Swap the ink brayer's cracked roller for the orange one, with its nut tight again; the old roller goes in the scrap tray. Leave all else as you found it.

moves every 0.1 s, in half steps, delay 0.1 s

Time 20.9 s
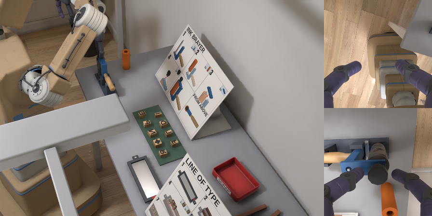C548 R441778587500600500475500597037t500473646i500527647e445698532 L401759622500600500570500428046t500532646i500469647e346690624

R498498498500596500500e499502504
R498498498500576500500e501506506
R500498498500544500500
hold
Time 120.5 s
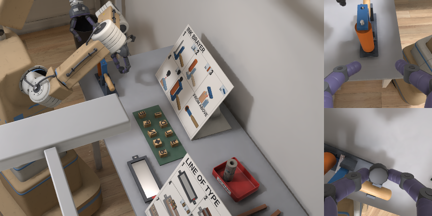C548 R464785571500600500575500433021t500481645i500519646e462703516 L423775609528571435408500460046t500532646i500469647e345705640

R443448535500460500500
R443454535500460500500
R441458535500460500500
R443464535500460500500
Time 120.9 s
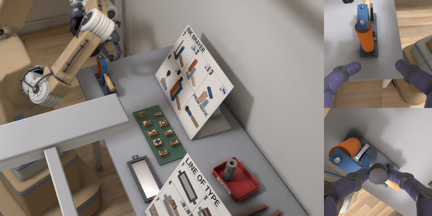C548 R453775578500600500591499458021t500481645i500519646e452696522 L423775609528571435408500460046t500532646i500469647e345705640

R447472532500462500500
R452482527500466502500
R461496521500472502500
R474510515502480500500
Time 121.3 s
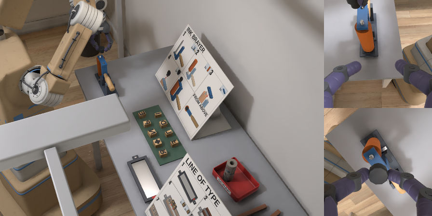C548 R442770585500600500598500482021t500481645i500519646e442693528 L423775609528571435408500460046t500532646i500469647e345705640

R487520506502490500500
R496522499
R499514496
hold
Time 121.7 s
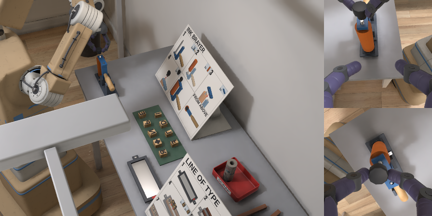C548 R440774587500600500599500489021t500481645i500519646e442694530 L423775609528571435408500460046t500532646i500469647e345705640

hold
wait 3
R501500496
hold
R501498496
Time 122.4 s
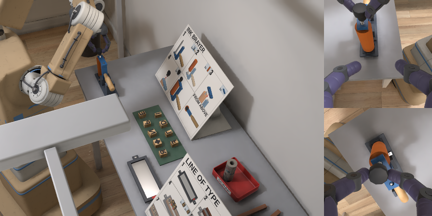C548 R440775586500600500599500489021t500481645i500519646e443695530 L423775609528571435408500460046t500532646i500469647e345705640

hold
hold
R499502496
R501508496
R501510496
